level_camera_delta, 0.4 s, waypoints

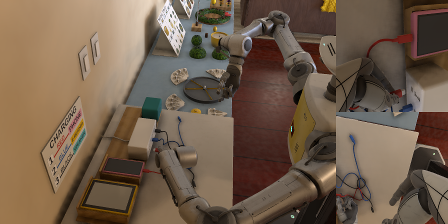R 229 762 1067, -53 29 -80, 30 94 15, 17, tips 15 27 134, 16 74 135, 7 47 80, -11 43 72. L -16 948 931, -35 13 93, 2 -99 15, 0, tips 19 -50 133, 16 -71 135, 7 -49 68, -11 -46 60. Base. Camera 1805, 1 63 78, 100 -2 0

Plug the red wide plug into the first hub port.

R500500500500500500501t500500500i500500500m500500500r500500500 L496500500499500502500t501488495i502511497m500500500r500501500 B500500500
